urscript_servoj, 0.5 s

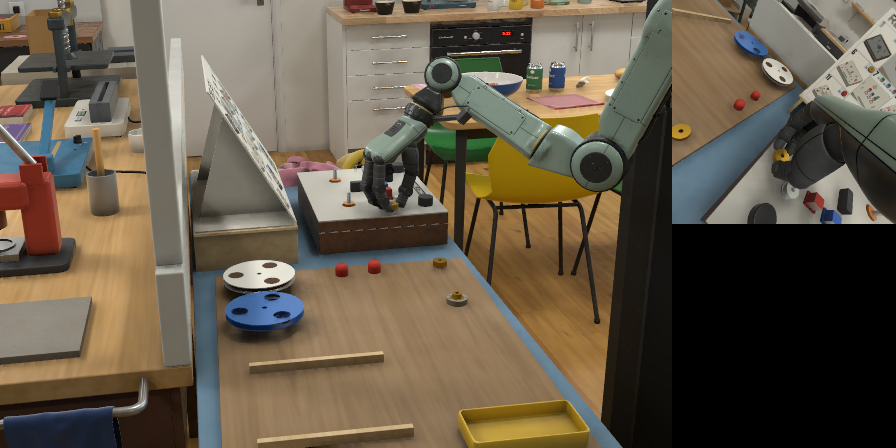R joints 91 15 104 28 -94 -43, 179 -523 98, 0 0 -100, 77 -64 0, 17, tips 18 38 148, 31 73 150, 8 75 150, -13 51 67. Torso joints 720. Base. Camera 1725 138 656, -84 -43 -34, -45 89 -2
servoj([1.5877, 0.2684, 1.8181, 0.4922, -1.6394, -0.7502])
rq_move(218)
set_thumb([0.018, 0.038, 0.148])
set_index([0.031, 0.073, 0.150])
set_middle([0.008, 0.075, 0.150])
set_ring([-0.013, 0.051, 0.067])
set_torso([0.720])
set_base([0.000, 0.000, 0.0000])

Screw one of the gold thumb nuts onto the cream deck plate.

servoj([1.4203, 0.1555, 1.9756, 0.0035, -1.4857, -0.0090])
rq_move(251)
set_thumb([0.021, 0.056, 0.142])
set_index([0.029, 0.065, 0.147])
set_middle([0.008, 0.065, 0.146])
set_ring([-0.013, 0.051, 0.068])
set_base([0.000, 0.000, -0.0002])
